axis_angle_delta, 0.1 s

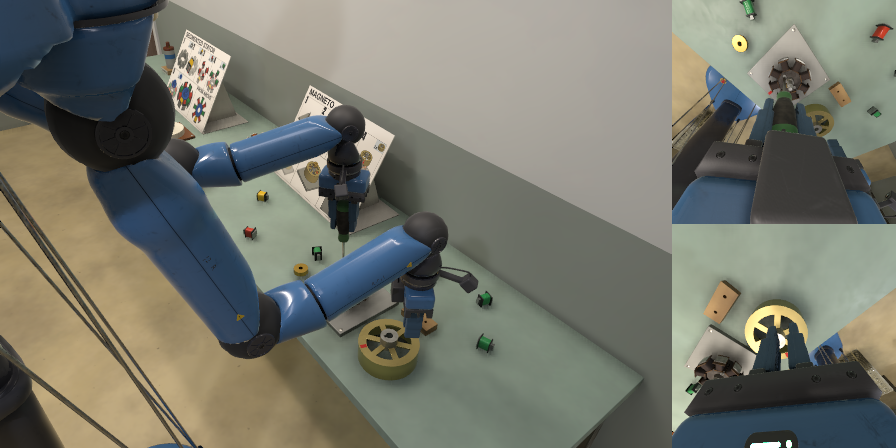R 473 -363 112, 0 0 -100, -79 -62 0, 16. L 546 -135 212, 0 0 -100, 41 -91 0, 30. Base. Camera -134 -668 836, 63 51 -59, 64 -77 1

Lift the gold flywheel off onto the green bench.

right position: 0.0 0.0 0.0
left position: 0.0 0.1 0.1; rotation: 0.00 0.00 -1.00 25.0; gripper: 0.0
base: 0.0 0.0 0.0
